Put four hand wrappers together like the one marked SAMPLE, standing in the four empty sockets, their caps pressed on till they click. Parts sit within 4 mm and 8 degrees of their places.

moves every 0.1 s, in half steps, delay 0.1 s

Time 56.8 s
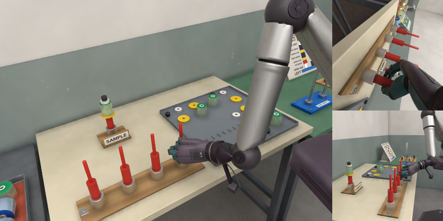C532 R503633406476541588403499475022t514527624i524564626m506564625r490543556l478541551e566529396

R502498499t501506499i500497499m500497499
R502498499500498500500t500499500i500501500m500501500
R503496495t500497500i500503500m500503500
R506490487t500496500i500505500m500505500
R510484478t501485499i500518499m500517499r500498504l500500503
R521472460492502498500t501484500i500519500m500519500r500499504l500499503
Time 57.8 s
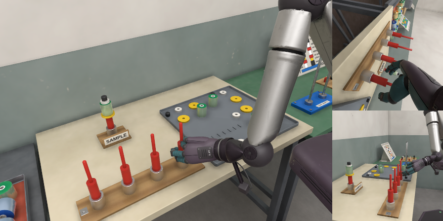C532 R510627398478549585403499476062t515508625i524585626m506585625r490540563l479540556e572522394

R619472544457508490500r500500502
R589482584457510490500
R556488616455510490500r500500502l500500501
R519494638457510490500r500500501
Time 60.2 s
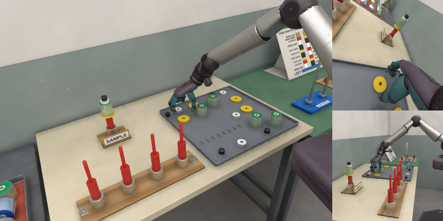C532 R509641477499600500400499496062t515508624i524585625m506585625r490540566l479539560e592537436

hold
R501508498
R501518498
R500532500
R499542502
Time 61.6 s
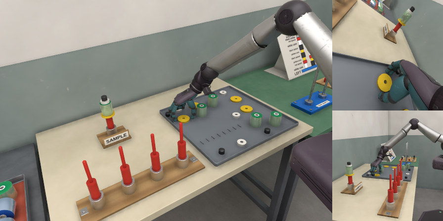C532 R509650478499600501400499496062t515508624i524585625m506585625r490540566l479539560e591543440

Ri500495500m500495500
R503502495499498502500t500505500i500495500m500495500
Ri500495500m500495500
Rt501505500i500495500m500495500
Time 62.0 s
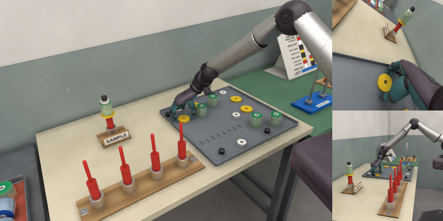C532 R509650477499600501400499496054t514511624i524580625m506579625r490540566l479539560e591543440

R503502497500498500500i500495500m500495500
Rt501500500i500495500m500499500
R502502499500498500500t501503500i500499500m500499500
R502500499t501506499i499499499m500498499r500500498l500501498
R502494499r500500497l500500497
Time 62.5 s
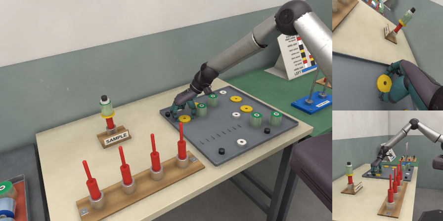C532 R509650477499600501400499495050t515510624i524575626m506575626r490540566l479539560e591543440

R501482496500498500500t500507500i500497500
R494466490r500500497l500500497
R487452478
R475442456500498500500
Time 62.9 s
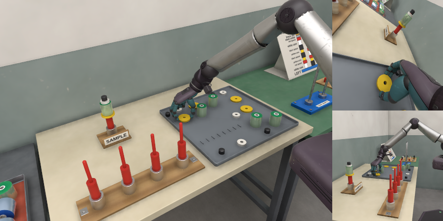C532 R508648477499600500400499494048t515512624i524575626m506576625r490540562l479539556e591542439

R459436431r499501498l500501499
R444432408500496500500
R432430391
R424432382500496500500
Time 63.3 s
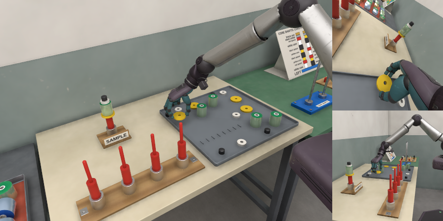C532 R502638466499600501400500493048t514512625i524575626m506576625r490541560l478540555e589535433

R423434378500496500500
R421436377500494500500
R421434377e458468418
R423434378499496502500e458474416
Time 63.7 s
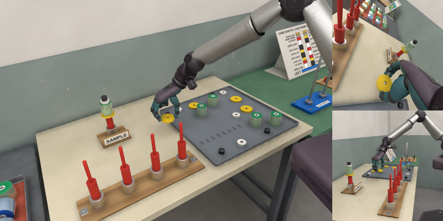C532 R490628448500600501400500490048t514512625i524575626m506576625r490541560l478540555e583528421

R425434378499496502500
R425436378499496502500
R423438378500496500500
R421438377500496500500
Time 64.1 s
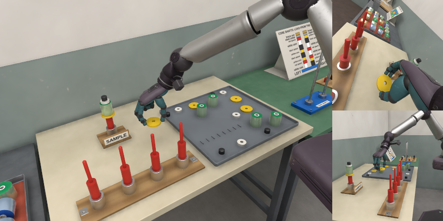C532 R477619429499600500401499488048t514512625i524575626m506576625r490541560l478540555e578524409

R419438377500496500500
R420440375500494500500
R418440374
R417440376500496500500
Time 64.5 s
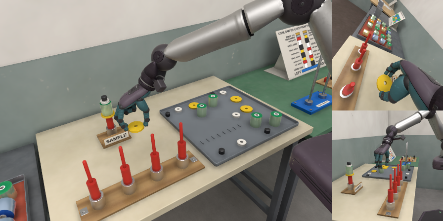C532 R465609411499600500401499486048t514512625i524575626m506576625r490541560l478540555e572524397

R415438376499496502500
R416438374499496502500
R418440374501496502500
R423448378502496501500
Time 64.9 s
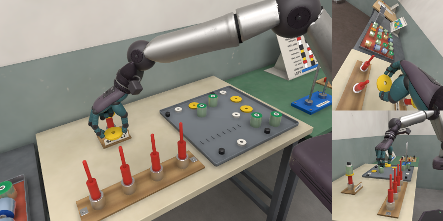C532 R451600391499600500401499484048t514512625i524575626m506576625r490541560l478540555e565527387

R433462387500496500500
R446486407
R459508431499498502500
R474522458
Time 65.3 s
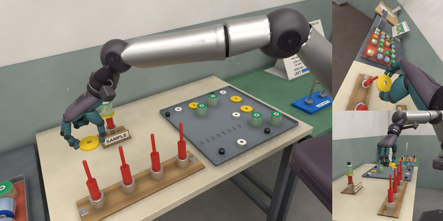C532 R441595375500600500402500482048t514512625i524575626m506576625r490541560l478540555e557535378

R487526478
R496522491
R501516498
hold
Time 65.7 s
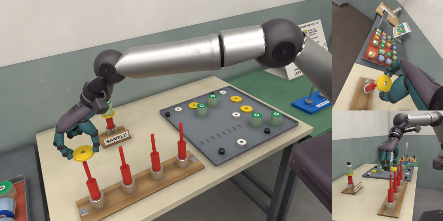C532 R438599371499600500402499481048t514512625i524575626m506576625r490541560l478540555e554539376

hold
hold
R502500501
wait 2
Rt499505499i499497499
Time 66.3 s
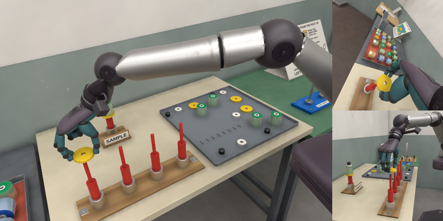C532 R438600371499600500402499481048t514512625i524575626m506576625r490541560l478540555e554540376

hold
hold
hold
R501504498499500498500
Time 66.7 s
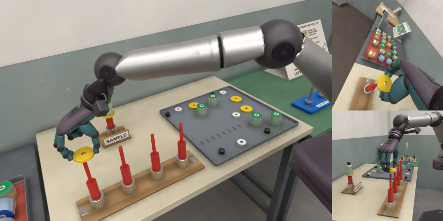C532 R438600371499600500402499481048t513512624i524575625m506575625r490541560l478540555e554540376

R499510498495500495500
R497516497
R497520497495500495500
R499518498
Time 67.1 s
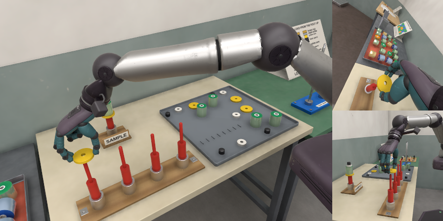C532 R437602371501600499402500481048t513512624i524575625m506575625r490541560l478540555e552542376

R501514496
R502512499
R504508499
R504506499
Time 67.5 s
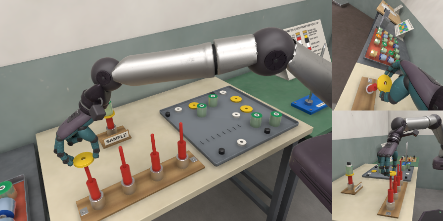C532 R437604370502600497402502481048t513512624i524575625m506575625r490541560l478540555e551544377

Rt501506500
hold
hold
R502512499
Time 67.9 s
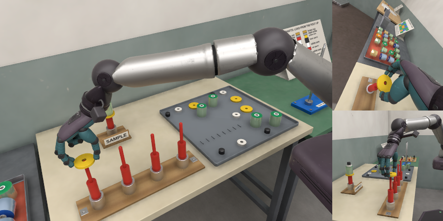C532 R437605370502600497402502481048t514512624i524575625m506575625r490541560l478540555e551544377

R502528499
R502548499
R502562499
R504570499
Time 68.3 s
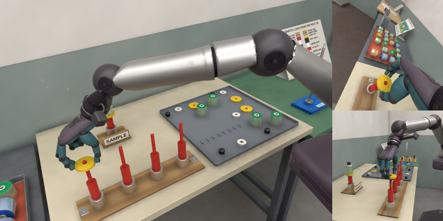C532 R437609370502600497402502481048t514512624i524575625m506575625r490541560l478540555e551544377

R504570499
R502558499
R502542501
R502528501
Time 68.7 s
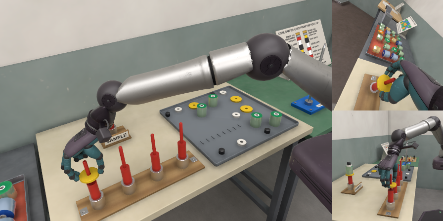C532 R437619370502600497402502481048t514512624i524575625m506575625r490541560l478540555e549547377

R502520501
hold
hold
hold
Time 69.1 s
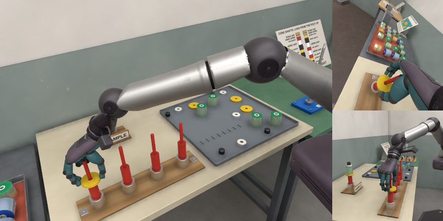C532 R437624370502600497402502481048t514512624i524575625m506575625r490541560l478540555e548549378

R502498499
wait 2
Rt500503500i500499500m500499500e498504491
Rt499500500i500499500m500499500
R502496499t500498500i500502500m500502500
R502492499t500496500i500504500m500505500
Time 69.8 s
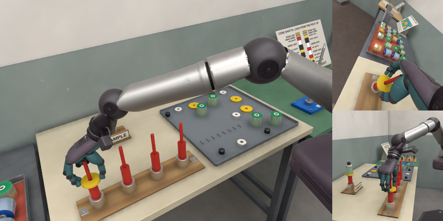C532 R437624370502600497402502481049t514511624i524575625m506576625r490541560l478540555e548549377

R502482501t501494500i500510500m500509500r500500501l500500501
R502466501t501498500i500508500r500500502l501499502
R505440503t501501500r500500503l501498503
R508416508500502500500l501499503
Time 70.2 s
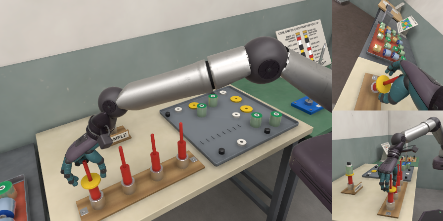C532 R437622370502600497402501481062t514506624i524583625m506584625r490541561l478540555e548548377

R518392526r500500502
R530378543499504502500r500500502
R547390571l500500501
R562414591502504501500l500500501
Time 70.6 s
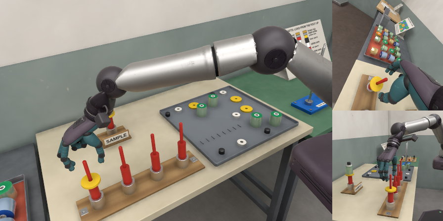C532 R438608373502600497402501482061t515509624i524584625m506585625r490541564l479539558e552542378

R576450610502504501500r500499501l500500501
R584480620502504501500
R588508625500504500500
R590524626500504500500
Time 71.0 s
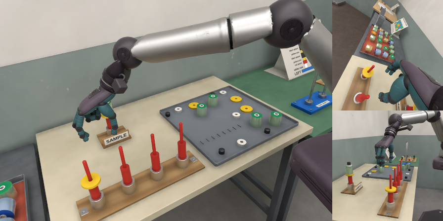C532 R448597389501600498401500485061t515509624i524584625m506585625r490540566l479539559e561530384

R591534624500504500500
R589536623e546474554
R587538625502504501500e541482555
R585538624
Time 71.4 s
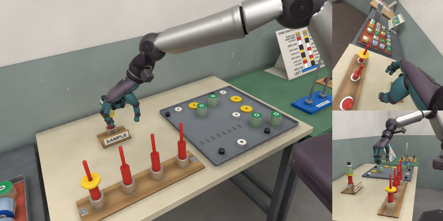C532 R462602409500600498401500487061t515509624i524584625m506585625r490540566l479539559e570524394

R586540627502504501500
R588540627500504500500
R588538625500504500500
R587536625500504500500
